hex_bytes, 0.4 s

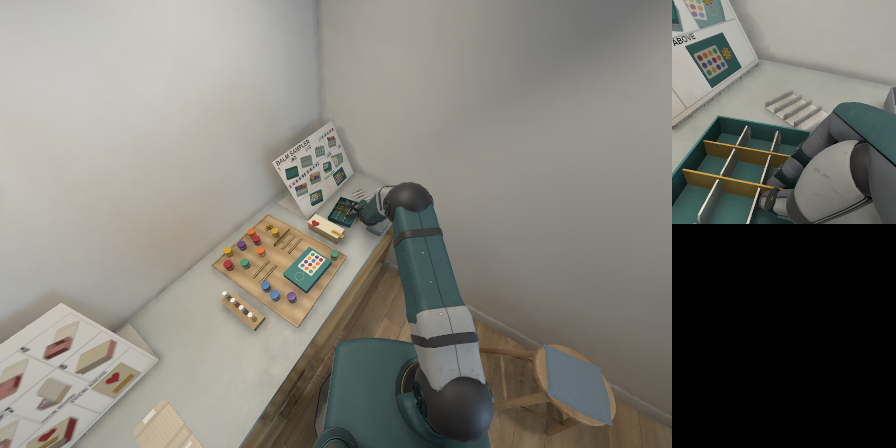R 74 793 713, -51 81 30, 54 4 84, 0, tips 15 37 125, 16 52 126, 7 44 64. Base. Head 9 51. Camera 815, 0 78 63, 100 0 0

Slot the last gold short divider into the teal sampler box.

800800800800800800F097F37DA8017FE80D7F980181186A800800800800800
